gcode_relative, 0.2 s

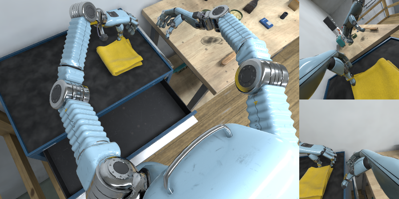R 684 136 1083, -44 52 -73, 85 50 -16, 70, tips 16 46 128, 25 132 127, 7 132 128, -11 133 123, -28 136 106. L 662 304 1032, -1 1 -100, -76 64 2, 51, tips 16 -55 128, 25 -122 128, 7 -123 128, -11 -123 122, -28 -126 106. Camera 64 152 1709, 41 -1 -91, 17 -98 9

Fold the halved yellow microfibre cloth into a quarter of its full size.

T1 G91 G1 X0.0 Y0.0 Z0.0 A0.0 B0.0 C0.0 S66.9
T1 M100 (thumb) -0.1 2.3 0.1
T1 M100 (index) 0.0 -2.2 0.0
T1 M100 (middle) 0.0 -2.2 0.0
T1 M100 (ring) 0.0 -2.2 0.0
T1 M100 (little) -0.1 -3.2 0.1
T2 G91 G1 X0.0 Y0.0 Z0.0 A0.0 B0.0 C0.0 S50.0
T2 M100 (thumb) -0.7 2.5 0.0
T2 M100 (index) 0.0 2.2 0.0
T2 M100 (middle) 0.0 2.2 0.0
T2 M100 (ring) 0.0 3.1 0.1
T2 M100 (little) 0.0 2.0 -0.1
